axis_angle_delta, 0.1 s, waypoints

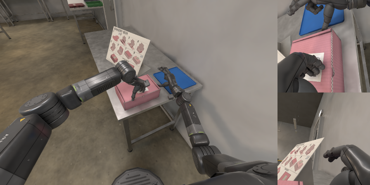R 629 -275 911, 78 49 -39, 54 -22 81, 96, tips 17 -8 123, 24 106 124, 6 106 125, -10 41 65, -21 39 59. L 514 -108 902, -10 11 -99, -68 72 15, 82, tips 15 2 124, 21 -96 125, 3 -93 125, -12 -96 122, -28 -96 107. Base. Head -12 46. Camera 83 -18 1402, 66 -14 -74, -21 -98 1

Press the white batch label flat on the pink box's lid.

right position: 0.0 0.0 -0.1; rotation: 0.16 0.93 -0.34 0.2; thumb: 0.1 0.1 0.0; index: 0.0 0.0 0.0; middle: 0.0 0.0 0.0; ring: 0.0 0.0 -0.1; little: 0.0 0.0 0.0
left position: 0.1 -0.9 -0.5; rotation: 0.43 0.69 -0.59 1.0; gripper: 8.7; thumb: 0.0 0.0 0.0; index: 0.0 0.0 0.0; middle: 0.0 -0.7 0.1; little: 0.0 -0.1 0.0
base: 0.0 -0.1 0.0
head: -0.5 -0.1
